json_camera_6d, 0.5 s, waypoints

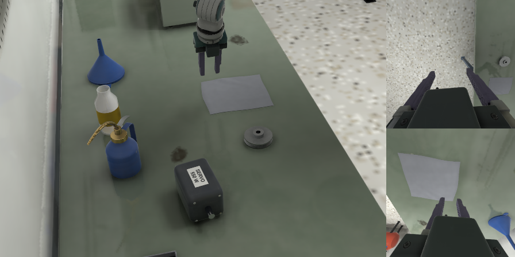R 45 -161 1455, 2 55 84, -98 17 -9, 30. L 514 -208 1145, 7 77 63, -98 17 -9, 80. Camera 897, -7 -77 -63
{"right": {"position": [0.045, -0.161, 1.455], "rotation": [0.192, 0.820, -0.539, -0.981, 0.169, -0.091], "gripper": 0.030}, "left": {"position": [0.514, -0.208, 1.145], "rotation": [0.180, 0.614, -0.768, -0.981, 0.170, -0.094], "gripper": 0.080}}

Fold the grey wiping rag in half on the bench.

{"right": {"position": [0.047, -0.097, 1.505], "rotation": [0.160, 0.827, -0.539, -0.987, 0.145, -0.071], "gripper": 0.030}, "left": {"position": [0.514, -0.208, 1.145], "rotation": [0.180, 0.614, -0.769, -0.981, 0.170, -0.094], "gripper": 0.080}}
